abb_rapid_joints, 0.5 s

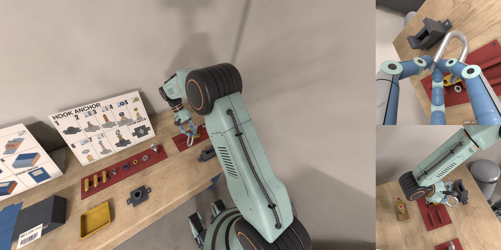R joints -5 36 82 -13 89 -17, 416 -16 132, -55 -26 -79, 71 36 -61, 4, tips 0 -18 145, 4 3 145, -6 2 145. Torso joints 230. Base. Camera 46 178 675, 60 -27 -75, -41 -91 0
MoveAbsJ [-4.9,35.5,81.9,-12.9,88.8,-17.3], vmax, fine, tool0;
g_MoveTo 3.9;
Set_thumb [0.0,-18.1,145.3];
Set_index [4.1,3.3,145.0];
Set_middle [-6.0,2.2,145.0];
Set_torso [230.0];
Set_base [0.0,0.0,0.0];

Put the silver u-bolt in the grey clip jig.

MoveAbsJ [-2.4,30.9,87.7,-12.6,93.1,27.5], vmax, fine, tool0;
g_MoveTo 15.0;
Set_thumb [0.0,1.3,134.3];
Set_index [-20.0,-11.6,124.3];
Set_middle [19.1,-11.3,124.2];
Set_base [0.1,0.0,0.0];
